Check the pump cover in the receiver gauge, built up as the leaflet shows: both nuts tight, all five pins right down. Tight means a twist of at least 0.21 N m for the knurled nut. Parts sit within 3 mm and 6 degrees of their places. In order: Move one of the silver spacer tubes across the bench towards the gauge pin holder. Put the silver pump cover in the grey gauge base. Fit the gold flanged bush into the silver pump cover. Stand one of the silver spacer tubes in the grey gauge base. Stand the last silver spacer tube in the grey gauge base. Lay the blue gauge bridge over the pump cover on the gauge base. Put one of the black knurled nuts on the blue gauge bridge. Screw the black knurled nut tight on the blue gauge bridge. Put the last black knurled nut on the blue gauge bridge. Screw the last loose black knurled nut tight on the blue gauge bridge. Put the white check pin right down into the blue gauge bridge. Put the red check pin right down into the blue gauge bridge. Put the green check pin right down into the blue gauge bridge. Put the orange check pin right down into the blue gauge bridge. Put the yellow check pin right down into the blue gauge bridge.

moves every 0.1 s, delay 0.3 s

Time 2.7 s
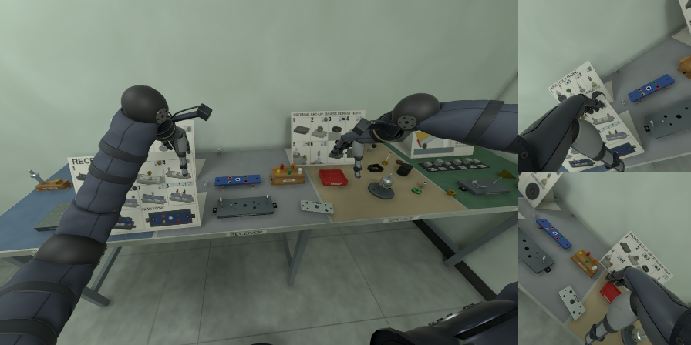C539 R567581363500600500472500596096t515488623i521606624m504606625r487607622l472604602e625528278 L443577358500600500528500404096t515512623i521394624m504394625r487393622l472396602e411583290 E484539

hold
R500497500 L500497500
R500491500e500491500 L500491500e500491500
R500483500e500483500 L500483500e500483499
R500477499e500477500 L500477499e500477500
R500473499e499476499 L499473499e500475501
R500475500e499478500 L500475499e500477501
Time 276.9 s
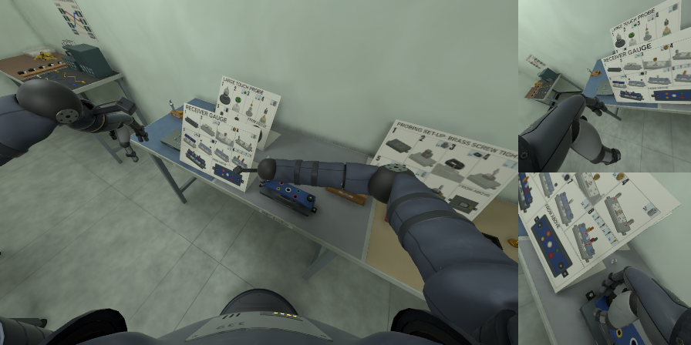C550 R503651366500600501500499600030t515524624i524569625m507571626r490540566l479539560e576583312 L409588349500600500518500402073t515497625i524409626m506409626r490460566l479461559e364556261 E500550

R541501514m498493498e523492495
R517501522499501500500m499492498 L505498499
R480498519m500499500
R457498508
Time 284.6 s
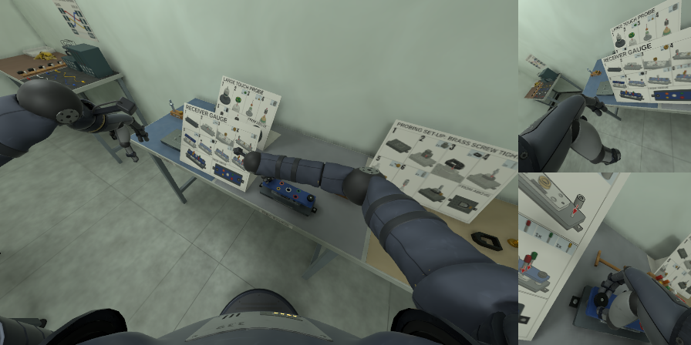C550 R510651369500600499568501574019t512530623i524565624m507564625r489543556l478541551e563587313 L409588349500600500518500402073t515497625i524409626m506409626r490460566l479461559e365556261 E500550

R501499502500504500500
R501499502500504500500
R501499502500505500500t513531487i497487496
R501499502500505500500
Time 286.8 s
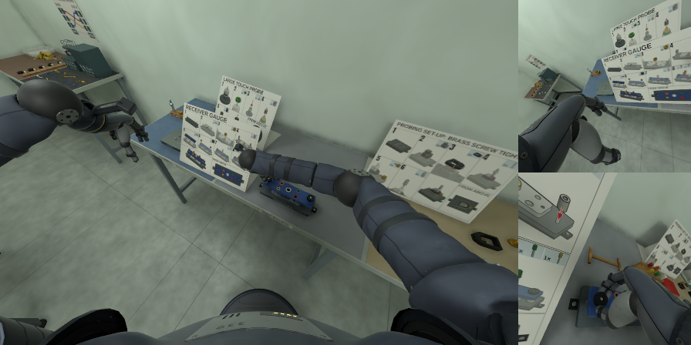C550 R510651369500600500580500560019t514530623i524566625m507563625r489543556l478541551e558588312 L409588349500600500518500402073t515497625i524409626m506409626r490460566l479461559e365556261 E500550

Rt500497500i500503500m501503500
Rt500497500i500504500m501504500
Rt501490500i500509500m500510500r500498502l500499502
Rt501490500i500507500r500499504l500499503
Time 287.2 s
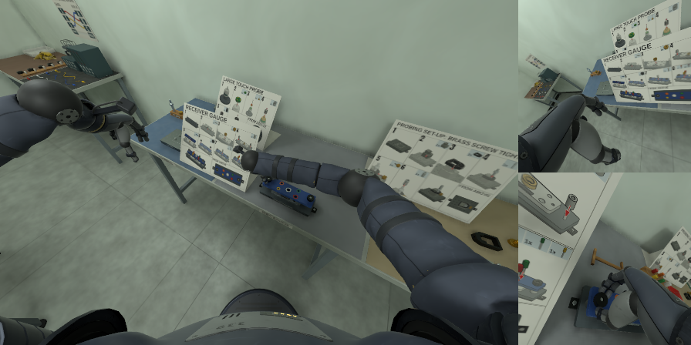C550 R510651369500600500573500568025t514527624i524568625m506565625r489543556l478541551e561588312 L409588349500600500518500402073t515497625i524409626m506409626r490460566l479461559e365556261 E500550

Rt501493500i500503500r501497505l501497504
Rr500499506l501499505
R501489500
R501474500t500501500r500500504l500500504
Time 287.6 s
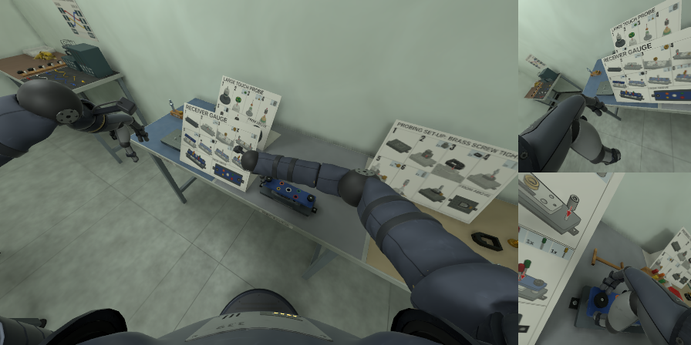C550 R510651369500600500573500568042t514518624i524576625m506574625r490541559l478540553e561588312 L409588348500600500518500402073t515497625i524409626m506409626r490460566l479461559e365556261 E500550

R507462499500499500500l500500502
R517458497500498500500i500499500m500499500r500500502e526479505
R531465496500497500500t501503500e537481501
R542476495500496500500t500500501i500500501m500500501e545486495
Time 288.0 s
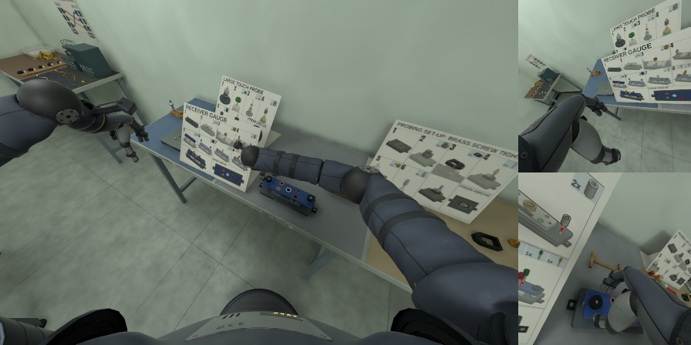C550 R510644369500600500573500568043t515518624i524575625m506575625r490540565l478539559e562586313 L409588348500600500518500402073t515497625i524409626m506409626r490460566l479461559e365556261 E500550

R549485493499497500500t500503500i500499500m500499500e548492489
R550489493499498500500t500500501m500500501e548492485
R550493492500498500500m500499500e547492482
R550496491500498500500e545492479
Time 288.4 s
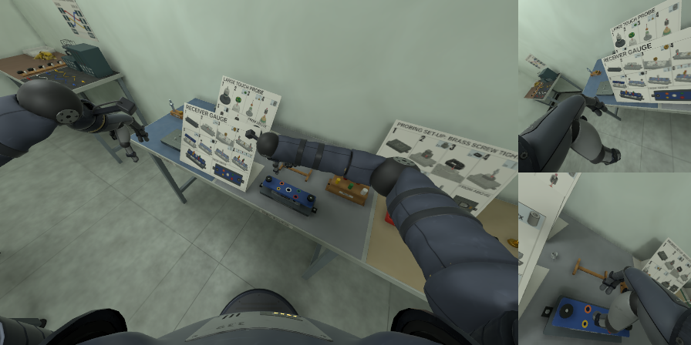C550 R524631367500600500570500572041t515519624i524575626m506575625r490540566l478539559e577579313 L409588349501600500518500402073t515497625i524409626m506409626r490460566l479461559e365556261 E500550

R551498491
R553499492500498500500t500501499
R553500492
R552500491499499500500i500499500m500499500
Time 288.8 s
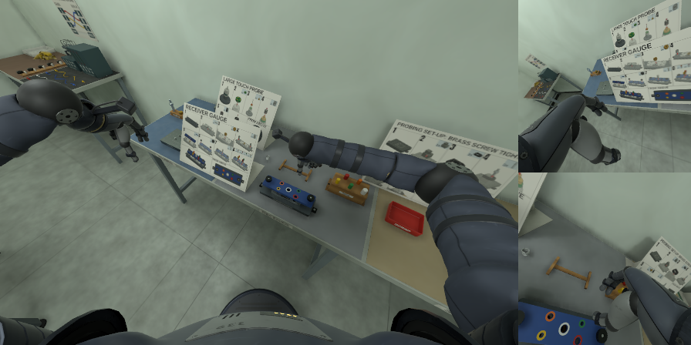C550 R546628363500600500568500574040t515519625i524574625m506574625r490540566l478539559e597575306 L409588348501600500518500402073t515497625i524409626m506409626r490460566l479461559e365556261 E500550

R551501491499499500500e534488468
R552501491500498500500
R552501491
R553503491500499500500m500499500
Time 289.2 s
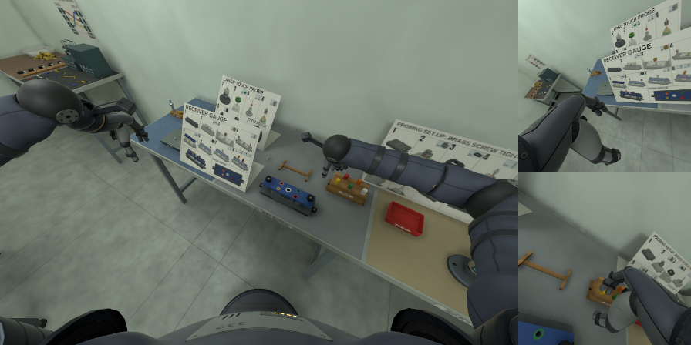C550 R568628360500600499566501575038t515521624i524573625m506574625r490540566l478539559e614573293 L409588349500600500518500402073t515497625i524409626m506409626r490460566l479461559e365556261 E500550

R553505492500498500500t500502500m500498500
R552508493500497500500t500500501m500499500
R546512494500497500500t500503500i500499500m500498500
R538517494500497500500t500501500i500500501m500499500
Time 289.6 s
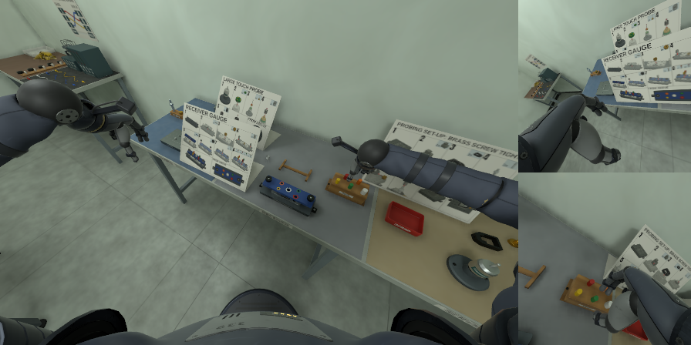C550 R591629357500600500564501577037t515521624i524573625m506573625r490540566l478539559e626568278 L409588349501600500518500402073t515497625i524409626m506409626r490460566l479461559e365556261 E500550

R524521496501497500500i500499500m500499500e505497488
R510523498i500499500m500501500
R501516500
hold
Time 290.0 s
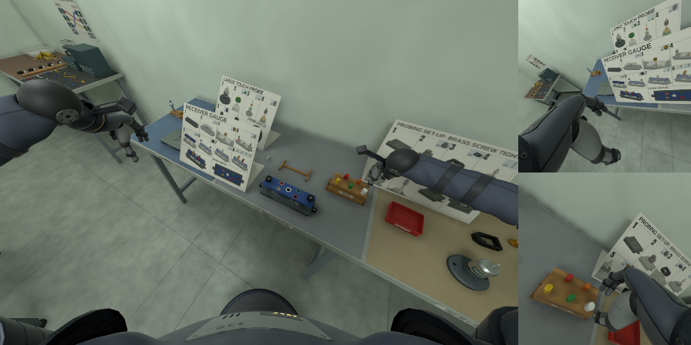C550 R609635354500600499561501580034t515523624i524573626m506571625r490540566l478539559e633566266 L409588349500600500518500402073t515497625i524409626m506409626r490460566l479461559e365556261 E500550

hold
hold
hold
hold
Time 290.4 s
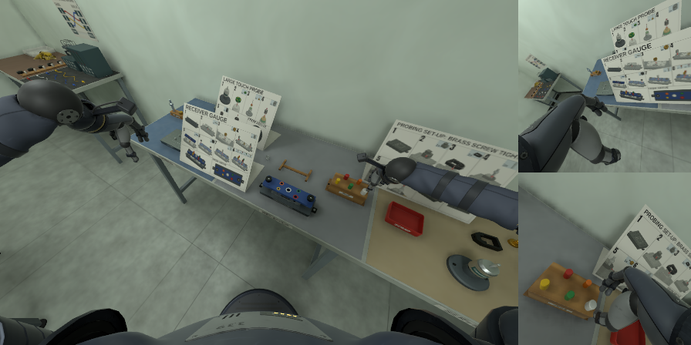C550 R611641354499600500560500580034t515522624i524571625m506572625r490540566l478539559e633567266 L409588348500600500518500402073t515497625i524409626m506409626r490460566l479461559e365556261 E500550

R499509500499500499500
R498517500
R498518500
R499514501
R499512500
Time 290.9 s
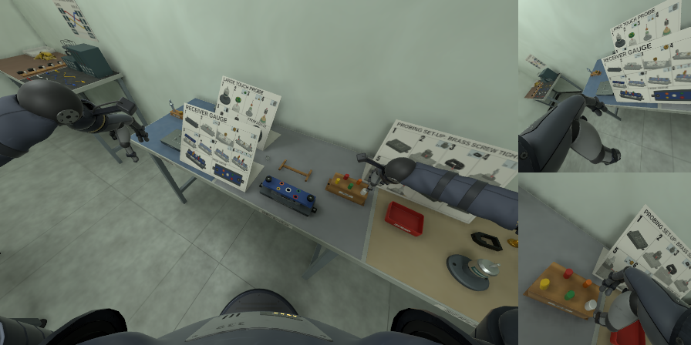C550 R610642354500600500560500580034t515522624i524571625m506572625r490540566l478539559e632567266 L409588349500600500518500402073t515497625i524409626m506409626r490460566l479461559e365556261 E500550

R500510500
R500506500
hold
hold
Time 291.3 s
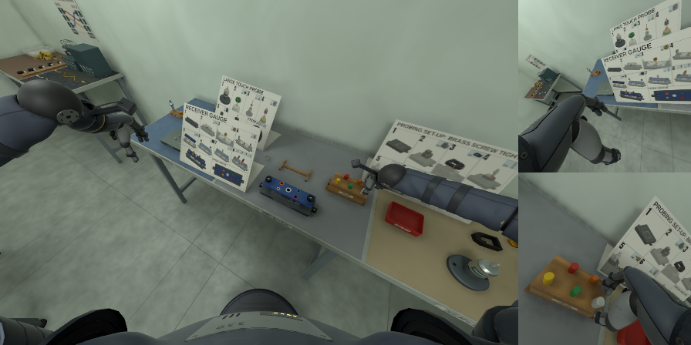C550 R610649354500600499560500580034t515522624i524571625m506572625r490540566l478539559e631570268 L409588348500600500518500402073t515497625i524409626m506409626r490460566l479461559e365556261 E500550

Rt500504500i500496500m500496500
Rm500495500
Rt500504500i500495500m500495500
Rt500504500i500495500m500495500
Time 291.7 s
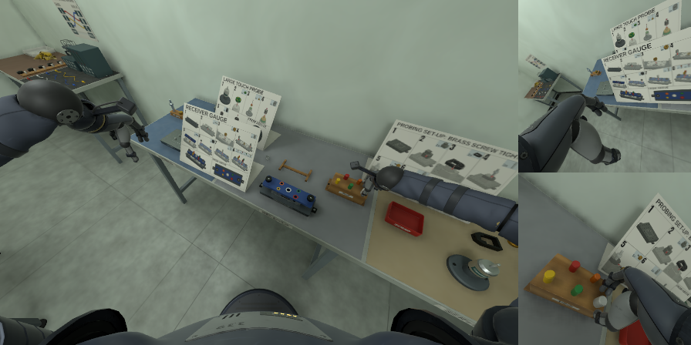C550 R610651354500600499560500580034t515522624i524571625m506572625r490540566l478539559e631571268 L409588348500600500518500402073t515497625i524409626m506409626r490460566l479461559e365556261 E500550

Rt500504500i500495500m500495500
Rt500504500i500495500m500495500
Rt500504500i500495500m500495500
Rt500504500i500495500m500495500
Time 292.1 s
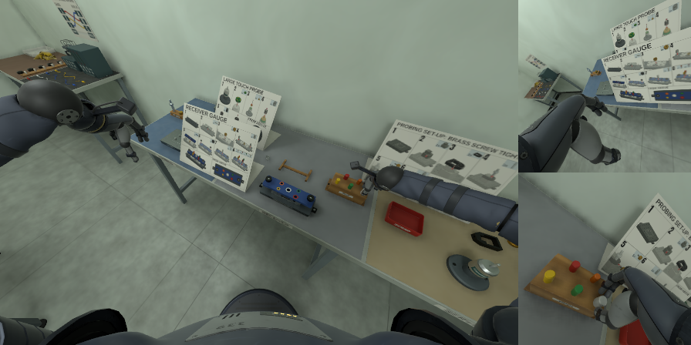C550 R610650354500600499560500580022t515528624i524565625m506565625r490540566l478539559e631571268 L409588349500600500518500402073t515497625i524409626m506409626r490460566l479461559e365556261 E500550

Rt500499500i500495500m500499500
Rt500504499i500498499m500498499
Rt501512496i499496498m500495497r500500498l501500498
Rt501518494i499495497m499493496r500500497
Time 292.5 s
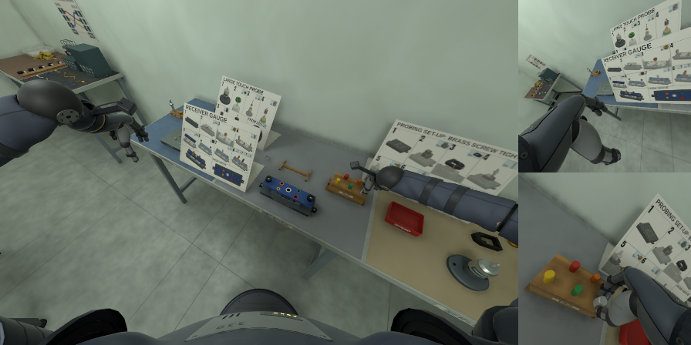C550 R610650354500600499560500580015t515531625i524560626m506560626r490540566l478539559e631571268 L409588349500600500518500402073t515497625i524409626m506409626r490460566l479461559e365556261 E500550

Rt501513496i499495498m500494497l501500497
Rr500500497
Ri499494499m500493498r500500497l500500498
Rt501512496i499494498l500500498
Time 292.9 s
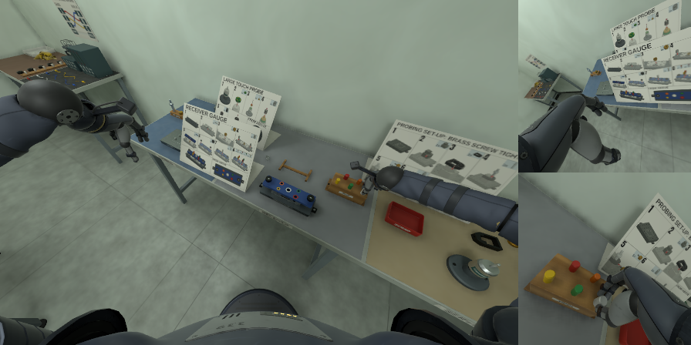C550 R610651354500600499560500580012t516533624i524559625m506560625r490540564l479539557e631571268 L409588348500600500518500402073t515497625i524409626m506409626r490460566l479461559e365556261 E500550

Rt501513496r500500497l500501498
R500497500i498493498m499492497l500501498
R501484500t501514496r500501497l500501498
R501469500l500501498
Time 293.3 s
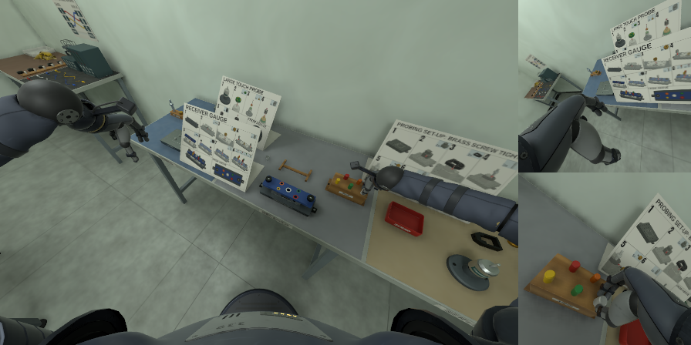C550 R610650354500600499560500580012t516532624i524559625m506560625r490540561l479539555e631571268 L409588349500600500518500402073t515497625i524409626m506409626r490460566l479461559e365556261 E500550

R500458499500496500500r500501498l500501498
R495457498500492500500t501517495i499492497m500492496r500501498
R478466499500485500500t501517494m500491496l500501499
R459479501500480500500r500501499e499494505
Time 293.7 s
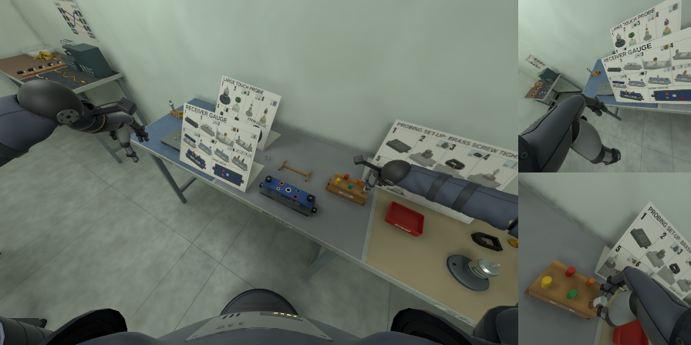C550 R610639354500600500558500581012t516532624i523559625m506559625r490541558l478541552e633567265 L409588348500600500518500402073t515497625i524409626m506409626r490460566l479461559e365556261 E500550

R448489503500481500500r500502499
R446493504500484500500
R446496504499487500500
R446498504500489500500
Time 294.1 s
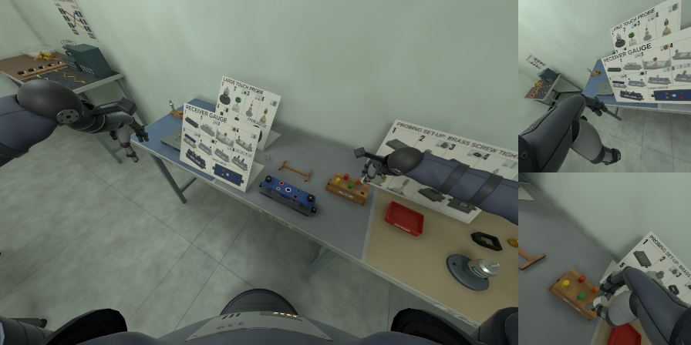C550 R598629354501600500539500592011t516533624i524559625m506559625r490542556l478542551e633564265 L409588349500600500518500402073t515497625i524409626m506409626r490460566l479461559e365556261 E500550

R446499502500489500500e485508527
R447499501500488501500e484504527
R448499502500487501500
R447500503500487500500
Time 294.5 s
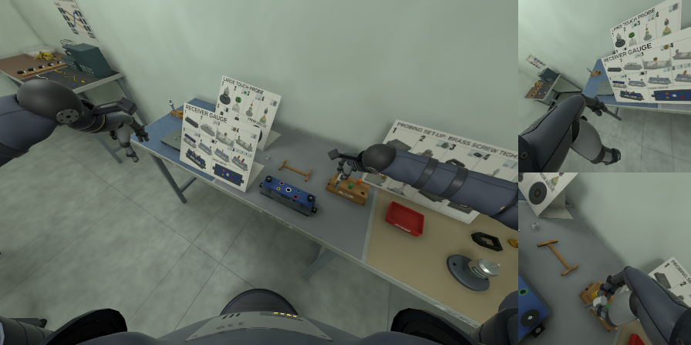C550 R575628355501600500521500598011t516533624i524559625m506559625r490543556l478542551e629567274 L409588348500600500518500402073t515497625i524409626m506409626r490460566l479461559e365556261 E500550

R446502504500488500500
R448504504500488500500
R453507503500486500500
R461510503500485501500e480505518
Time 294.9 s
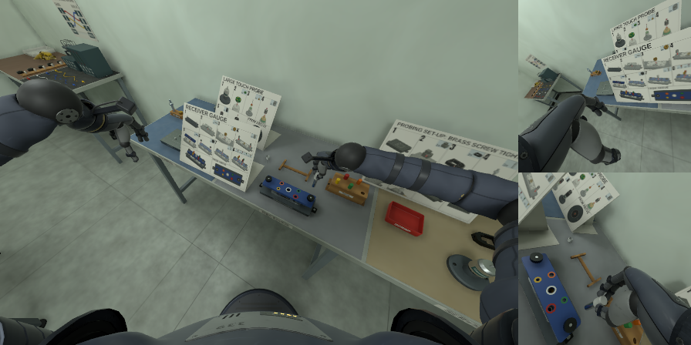C550 R552628356501600500502500600011t516533624i524559625m506559625r490543556l478542551e621570286 L409588349500600500518500402073t515497625i524409626m506409626r490460566l479461559e365556261 E500550

R474512502500487501500
R487511501501489500500
R496508499
R499503499500498501500
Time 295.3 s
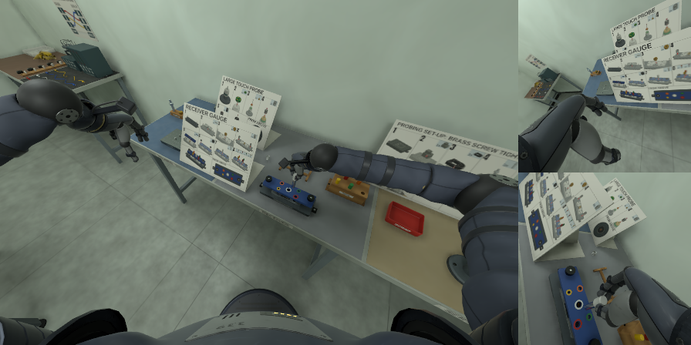C550 R532632358501600500480501598011t516533624i524559625m506559625r490543556l478542551e610574297 L409588348500600500518500402073t515497625i524409626m506409626r490460566l479461559e365556261 E500550

hold
hold
hold
R500500499501500500500
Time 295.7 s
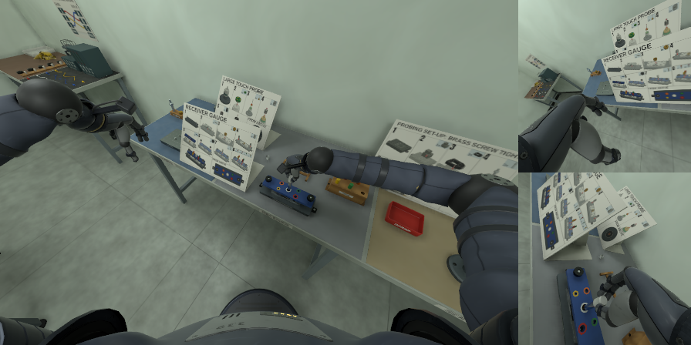C550 R531634358500600500474500597011t516533624i524559625m506559625r490543556l478542551e609575297 L409588349500600500518500402073t515497625i524409626m506409626r490460566l479461559e365556261 E500550

R499501498502500500500
R499502497502500500500t500516495i498492497
R499502498502500500500
R500501499
hold
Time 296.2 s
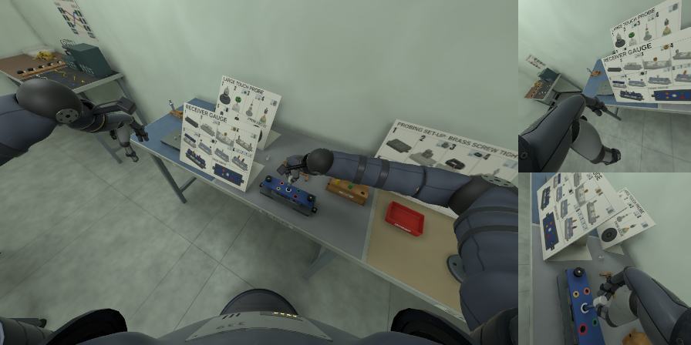C550 R531634357500600502475499597011t516533624i524559625m506559625r490543556l478542551e609575297 L409588348500600500518500402073t515497625i524409626m506409626r490460566l479461559e365556261 E500550

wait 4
R500501500499500500500
hold
R500501500
R500502499
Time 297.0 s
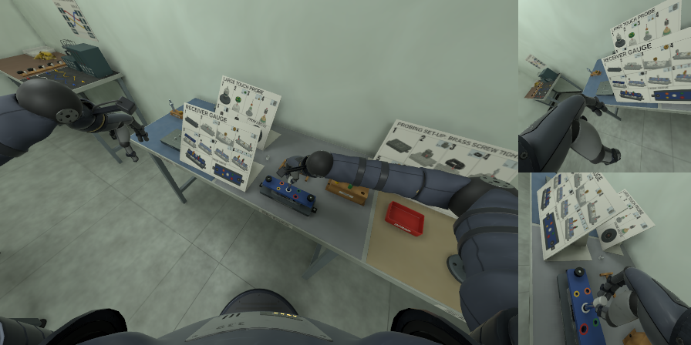C550 R531635357500600503475497597012t515532624i524558625m506559625r490543556l478542551e609576297 L409588348500600500518500402073t515497625i524409626m506409626r490460566l479461559e365556261 E500550

hold
R500502499
R500503500
R500504500
